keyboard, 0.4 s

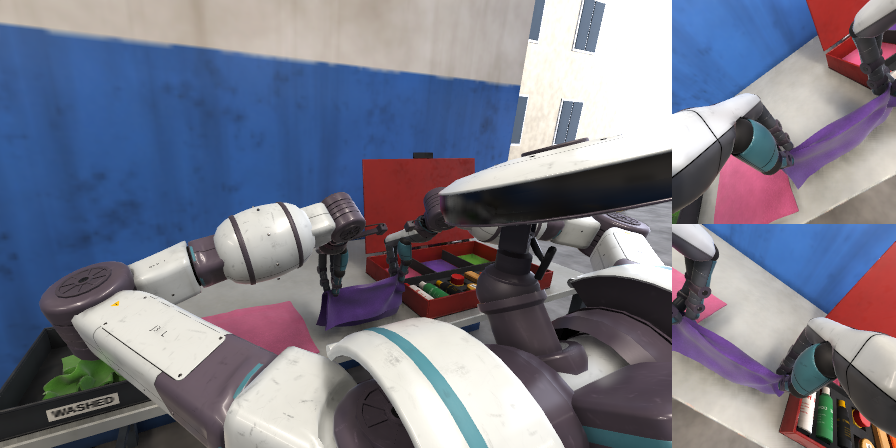R 186 397 856, -4 100 -2, -47 0 88, 0, tips 15 43 154, 27 62 154, 6 64 155. L 1 395 774, 2 100 1, 35 0 -94, 2, tips 22 -41 154, 31 -64 155, 6 -62 154. Base. Camera 1361, 1 28 96, 100 -2 0

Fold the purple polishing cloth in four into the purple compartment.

R> f2 w2 L> a1 f2 w1 x2
